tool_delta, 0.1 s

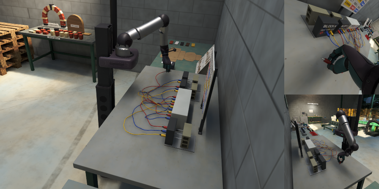R 276 781 1792, 0 100 0, 24 0 -97, 8, tips 15 34 124, 23 58 125, 7 55 125, -10 42 56, -22 42 51. Base. Camera 855, 3 51 86, 100 -5 0

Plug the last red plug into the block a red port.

R495542504500500539492t502517493i499491497m499491496r500499501l501500500 B500500500
